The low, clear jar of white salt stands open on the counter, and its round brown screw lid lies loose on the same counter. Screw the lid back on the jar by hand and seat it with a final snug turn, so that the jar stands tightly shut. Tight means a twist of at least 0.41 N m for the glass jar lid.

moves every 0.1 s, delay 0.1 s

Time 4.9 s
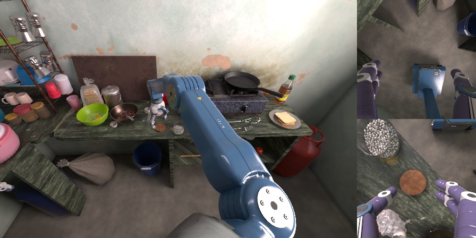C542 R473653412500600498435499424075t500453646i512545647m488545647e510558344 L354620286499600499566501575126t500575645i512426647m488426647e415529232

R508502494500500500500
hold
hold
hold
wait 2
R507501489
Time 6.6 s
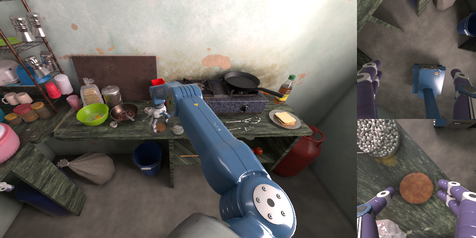C542 R473662413500600499435499424079t500451646i512548647m488548647e509566345 L354620286499600499566501575126t500575645i512426647m488426647e415529232

R507506489500501499500
hold
hold
R508503489498500499500
hold
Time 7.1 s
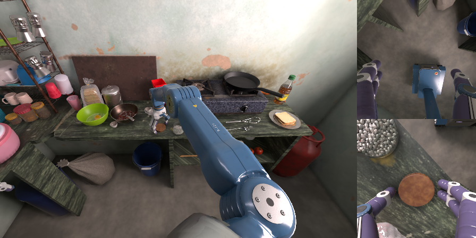C542 R473664413500600500435500424080t500451645i512548647m488548647e509568345 L354620286499600499566501575126t500575645i512426647m488426647e415529232

hold
Rt500507500i500494500m500494500
Rt500512500i500488500m500488500
Rt500507500i500494500m500494500
Rt500514498i500491499m500491499
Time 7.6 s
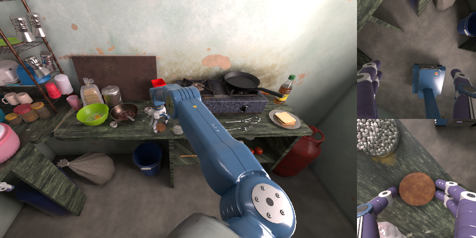C542 R473664414500600500435500424066t500458646i512541647m488541647e508568345 L354620286499600499566501575126t500575645i512426647m488426647e415529232

Rt500526494i500482497m500482497
Rt500535490i500474494m500473494
Rt500530492i500476495m500475495
Ri500476495
Rt500525494i500478496m500478496
R508500487t500523495i500480497m500480497
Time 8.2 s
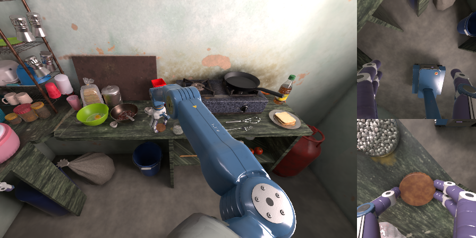C542 R473664414500600500435500424059t500462645i512539646m488539646e508568345 L354620286499600499566501575126t500575645i512426647m488426647e415529232

R508495488t500521496i500482497m500482497
R508482489t500520496i500483497m500483497
R510471489499500499500t500519497i500484498
R518466490500500499500m500484498
R529468490500500499500
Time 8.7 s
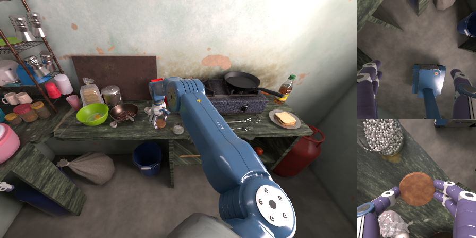C542 R474654414499600501436500423060t500462645i512538646m488538646e510561345 L354620286499600499566501575126t500575645i512426647m488426647e415529232

R540478488
R546488487499500499500i500485498
R548494489
R546497490500500499500
R538500491
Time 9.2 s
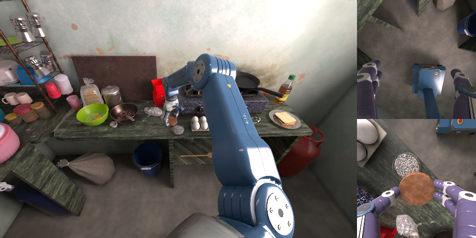C542 R493646409499600501437500423060t500461645i512538646m488538646e528544345 L354620286499600499566501575126t500575645i512426647m488426647e415529232

R529500493
R518499496499500498500
R509498497
R504498497500500499500
hold
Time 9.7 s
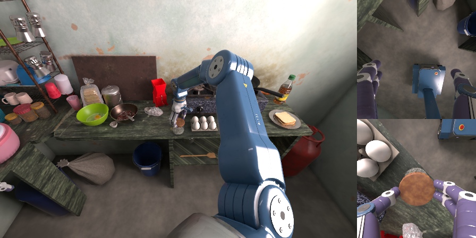C542 R502647408499600500438500422060t500461645i512538646m488538646e540543345 L354620286499600499566501575126t500575645i512426647m488426647e415529232

hold
hold
hold
R505498498
R506498498
R506498497
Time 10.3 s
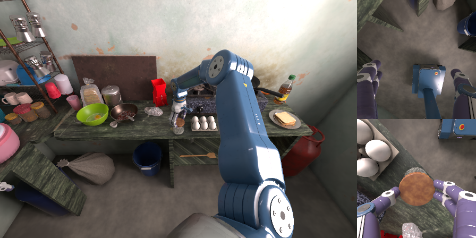C542 R501647408499600501438500422060t500461645i512538646m488538646e540543345 L354620286499600499566501575126t500575645i512426647m488426647e415529232

hold
hold
R504501498500501499500t500517497i500487498m500487498
R503505498t500514498i500490499m500489499
R503509498t500512498i500491499m500491499
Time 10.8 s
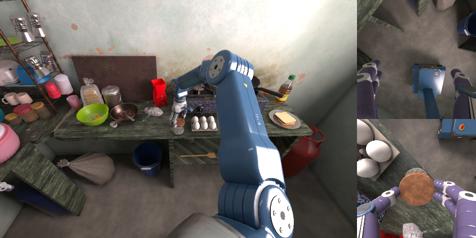C542 R502647408500600500437500422060t500461645i512538646m488538646e539543345 L354620286499600499566501575126t500575645i512426647m488426647e415529232

R503510498501500499500t500510498i500492499m500492499
R504511498t500509499i500493499m500493499
R504510498t500509499
R504507498500501500500t500508499
R504504497i500494500m500494500
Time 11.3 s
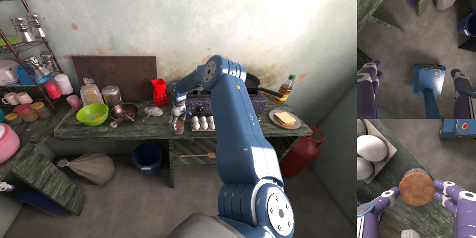C542 R501653409501600501438501422061t500461645i512539646m488539646e536547346 L354620286499600499566501575126t500575645i512426647m488426647e415529232

R505504497
Ri500495500m500495500
Rt500508500
hold
Rt500510499i500493499m500492499 Lt500495500i500506500m500506500
Rt500521496i500485498m500484498 Lt500488500i500512500m500512500
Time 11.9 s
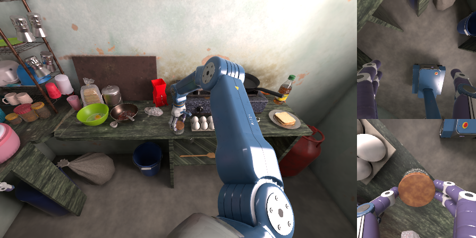C542 R501654409500600501437501422061t500460645i512538646m488538646e536547347 L354620286499600499566501575126t500575645i512426647m488426647e415529233

R504504498t500533490i500476495m500475495 Lt500488500i500512500m500512500
R504505498500503499500t500536489i500474494m500473494 Lt500490500i500511500m500511500
R504506497500508499500t500535489 Lt500493500i500504500m500504500
R504507497500520499500t500533490i500475495m500474495 Lt500495500i500504500m500504500
R505507498500533499500i500476495m500475495 Lt500501500
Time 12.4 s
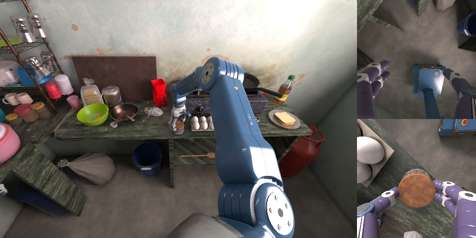C542 R501655409500600502431501428058t500462645i512537646m488537646e535548348 L354619286499600500566501575100t500559646i512441647m488441647e414529233

R505508497499542499500t500532491i500477496m500476496 Lt500492502i500512501m500512501
R505508497499549500500 Lt500498500i500502500m500502500
R505507497500552499500m500477496 Lt500494500i500504500m500504500
R505507497500552499500t500531492 L503500501t500484499i500512500m500512500
R505507497499552499500i500477496 L506501504503502500500t500502499i500497499m500497499
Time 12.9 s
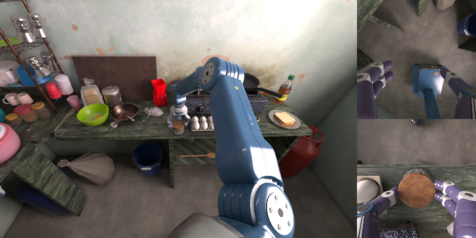C542 R501655409501600501400501500058t500462645i512537646m488538646e535548348 L354619286499600500566501575088t500553647i512448647m488448647e414529233

R506507497499553499500 L511503508506505501500
R506508497499552499500 L518506513511508501500
R506508497499553500500 L525508519516511500500
R506507497499553500500 L529509522519513500500i500499500m500499500
R506507497499552499500 L531510523520514501500
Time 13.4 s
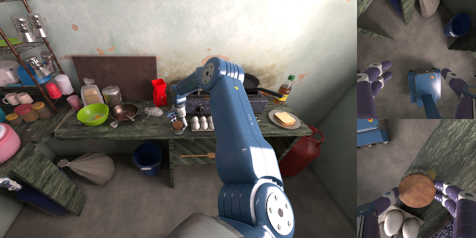C542 R502655409500600500442500582058t500462645i512537646m488538646e535548348 L362623293499598519576489564094t500556646i512445646m488445646e418524232

R505508497499552499500 L531510523520514501500
R505507496499552499500 L531511522519513500500
R505507496499553499500 L532511523520514500500
R505507497499551499500 L532512523521515500500
R505506497499540499500 L531512523521514500500
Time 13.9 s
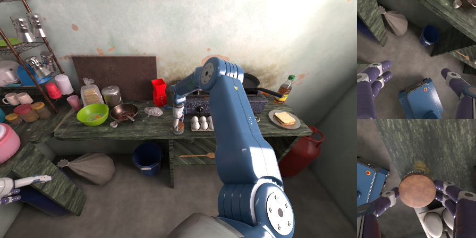C542 R501655408500600499532501595058t500462645i512537646m488538646e535548348 L378628306506586551589473536094t500556646i512445646m488445646e423521232

R505504497499529499500 L532512523521514500500
R506496497499516500500 L531511523520514500500
R506488497499507500500 L529510523519513500500
R505483498 L523507516515510500500
R505483497 L515503508510506500500
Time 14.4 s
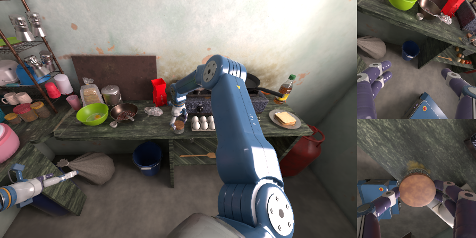C542 R501653407499600498563502578059t500463645i512538646m488539646e536546346 L393633318520565573594467503094t500556646i512445646m488445646e422528237

R505488496 L508501502506503500500
R505493496 L505500500
hold
hold
hold
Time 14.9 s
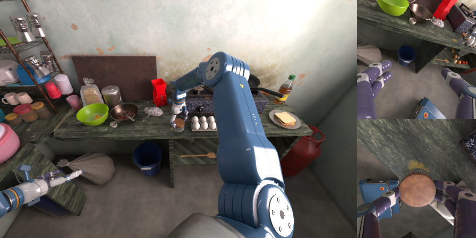C542 R501649407500600498563502577059t500463645i512538646m488539646e538544345 L395634320523560577595468497094t500556646i512445646m488445646e421532240

hold
L503498497
L504498497
R504497497 L504498497
hold
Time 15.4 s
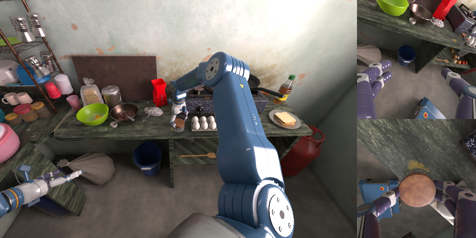C542 R501649407500600498563502577059t500463645i512538646m488539646e538544346 L396634319523560577595468497094t500556646i512445646m488445646e421531240

hold
R499493492 L508502504505503500500
R491488486 L517505511510507500500
R479481478501500499500 L529511519517513501500
R468476471 L538515527525518501500
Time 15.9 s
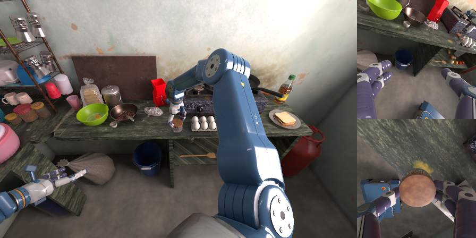C542 R497646403500600498563502577059t500463645i512538646m488539646e537542344 L400635323528552580594469487094t500556646i512445646m488445646e420534242

R459478465501501499500 L544518532529521500500
R454485463t500529492i500477495 L544517533530521500500
R456492463 L541514530529519501500
R461496466 L536511525526517500500
R463496468 L533508521522515500500
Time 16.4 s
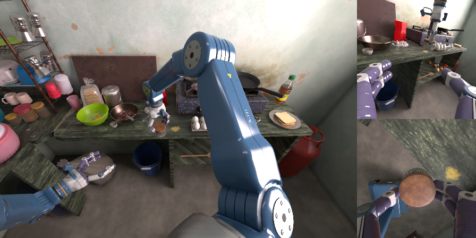C542 R474639386501600500563499577059t500463645i512538646m488539646e522530335 L422642341558511581582489443094t500556646i512445646m488445646e420565253

R456495463 L533505521514509500500
R451496458 L531501521
R452496458 L528499520501500500500
R459497463 L524498516
R470497471 L518497510
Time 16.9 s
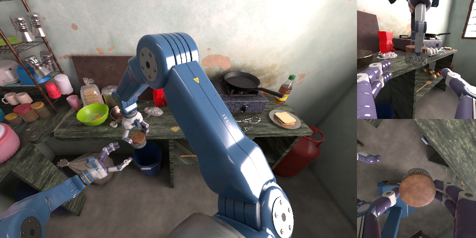C542 R450637366502600500564499577059t500463645i512538646m488539646e500526321 L437645354567499574574499433094t500556646i512445646m488445646e426586257

R480498477 L514496505
R487498484
R493498489
R497498494500499501500 L504496495
hold
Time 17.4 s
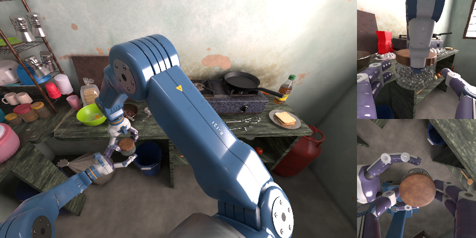C542 R441637357501600500564499577059t500463645i512538646m488539646e491526312 L440645358567499575575499433094t500556646i512445646m488445646e429588258

hold
hold
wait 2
L504497494
hold
hold
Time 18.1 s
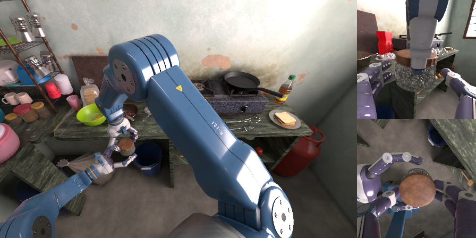C542 R440637357501600500563500578059t500463645i512538646m488539646e490526312 L439645358566499575575499433094t500556646i512445646m488445646e429589258

Lt500498500i500502500m500502500
L505497494t500487500i500512500m500512500
L505497495i500512500m500512500
L506497495499500500500i500512500m500512500
Lt500496500i500505500m500505500
Lt500497500i500505500m500505500
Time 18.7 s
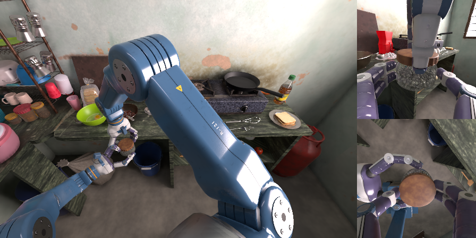C542 R440637357501600500563500578059t500463645i512538646m488539646e491526312 L439646358566499575575499434071t500544646i512456646m488457646e429589258

R501498498500501500500 Lt500495500i500499500m500501500
R501498498500504500500 Lt500500499i500505500m500504500
R501499499500507500500 Lt500487498i500515498m500515498
R502499499500511500500 Lt500474495i500526496m500525496
R501498499501514501500 Lt500469493i500527495m500527495
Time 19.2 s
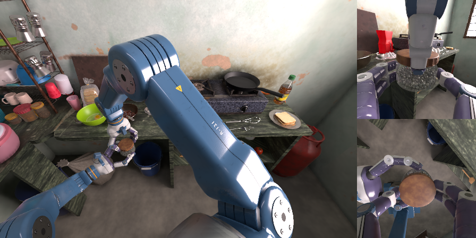C542 R440637357501600500567500574058t500463645i512538646m488539646e490526312 L440646358566500575575499434066t500542645i512459647m488460647e429589258

R501498499501516501500 Lt500468492i500530494m500529494
R501498500500517500500 Lt500471493i500527494m500526494
R501498500500517500500 Lt500475495i500526495m500524495
R501498500501517501500 Lt500477495i500524495m500523495
R501498500501514501500 L503496494t500479496i500523496m500522496
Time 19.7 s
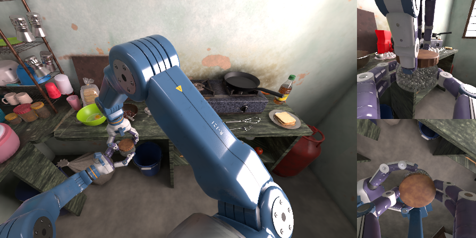C542 R440637357501600499585500553058t500463645i512538646m488539646e490526312 L440646358567500574574498433063t500540645i512460647m488461647e429589258

R501498500501511500500 Lt500480497m500521496
Li500522496
R500499500500504500500
hold
hold
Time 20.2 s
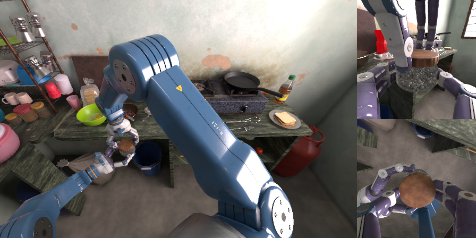C542 R440637357500600499591500542058t500463645i512537646m488539646e490526312 L440645358568500573573498432063t500540645i512459647m488461647e429590258

Lt500485498i500517497m500516497
L502496493t500495500i500506500m500505500
Lt500501500i500499500m500499500
R502498501 L501496493t500503500i500497500m500497500
R506498504 L500496491t500505500i500496500m500496500
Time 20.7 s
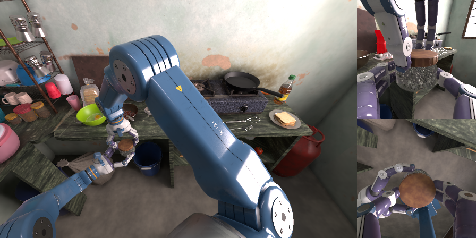C542 R440637357500600499591500541058t500463645i512538646m488539646e490526312 L440646358567500574574498433065t500541645i512458647m488459647e429589258

R512498509 L498496489t500518500i500484499m500484499
R522499518 L495495486m500482499
R532500527500499501500 L492495483501500500500t500512500i500490499m500488499
R542502533500496501500 L491497481t500504500m500496499
R549503536501493500500 L491498481
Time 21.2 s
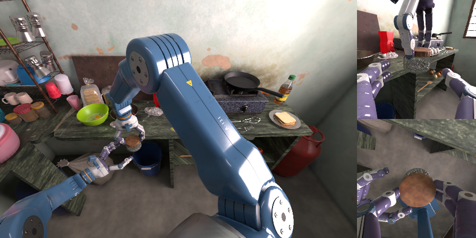C542 R448637365499600499591501540058t500463645i512538646m488539646e498526320 L435645354566499575575500434099t500558645i512443647m488442647e426586258

R552503536501491499500 L493498483
R552503535501492499500 L496498486
R554503536501492499500 L497498489
R554504536501492499500 L500497492
R553505536501492498500 L502497495500500500500
